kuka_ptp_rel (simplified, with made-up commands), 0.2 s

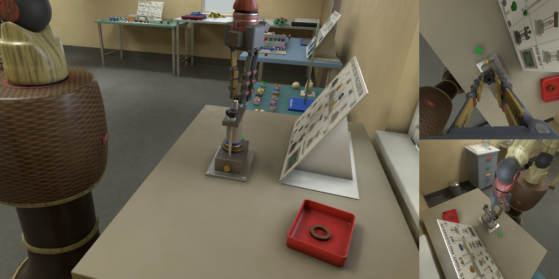R joints 9 15 31 87 0 47 124, 607 -89 996, 0 0 -100, 73 -69 0, 27. Torso joints 256. Base. Camera 495 -913 1263, 4 89 -44, 100 -3 3

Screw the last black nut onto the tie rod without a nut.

PTP_REL {A1 0.02, A2 0.02, A3 0.00, A4 0.00, A5 0.06, A6 -0.01, A7 23.87}
GRIP(19.0)
